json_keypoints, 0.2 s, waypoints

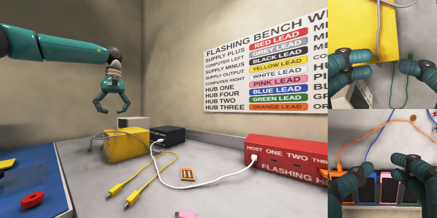R 352 -412 223, 1 1 -100, 26 96 1, 22, tips 0 -20 146, 12 19 147, -12 19 146. L 517 390 165, 0 0 -100, -74 67 0, 30, tips 0 27 129, 12 -19 131, -12 -20 131. Base. Head 22 0. Camera 182 34 185, 93 37 0, 37 -93 0
{"right": {"points": [351.1, -413.2, 343.4, 346.5, -432.2, 223.2, 357.4, -392.1, 223.7], "thumb": [0.0, -19.9, 145.9], "index": [11.5, 18.8, 146.8], "middle": [-11.5, 18.8, 146.5]}, "left": {"points": [517.5, 390.3, 285.4, 498.9, 406.9, 165.4, 535.7, 373.4, 165.4], "thumb": [0.0, 27.4, 129.1], "index": [11.5, -19.4, 130.7], "middle": [-11.5, -19.7, 130.7]}, "base": [0.0, 0.0, 0.000], "head": [0.383, 0.000]}

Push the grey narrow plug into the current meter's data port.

{"right": {"points": [335.2, -438.4, 350.4, 332.0, -455.3, 229.8, 343.0, -415.1, 231.1], "index": [11.5, 19.4, 147.0], "middle": [-11.5, 19.7, 146.5]}, "left": {"points": [525.2, 386.5, 277.4, 509.4, 401.2, 157.4, 540.9, 372.5, 157.3], "thumb": [0.0, 19.4, 129.1], "index": [11.5, -18.4, 130.7], "middle": [-11.5, -18.5, 130.6]}, "base": [-0.4, 0.2, 0.000], "head": [0.381, 0.000]}
